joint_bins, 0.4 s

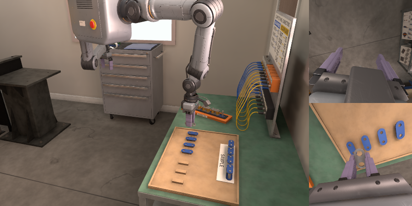R joints 3 95 -74 118 -21 -21 -5, 134 -476 938, 0 0 -100, -97 -24 0, 26. L joints 2 5 35 103 10 -107 -44, 361 500 1008, 0 0 -100, 0 -100 0, 94. Torso joints 633. Base. Camera -777 -1092 1539, 66 63 -41, 68 -73 -2

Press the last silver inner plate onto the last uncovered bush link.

158 89 163 118 51 115 170 0 128 128 128 128 128 128 128 255 128 128 128 128
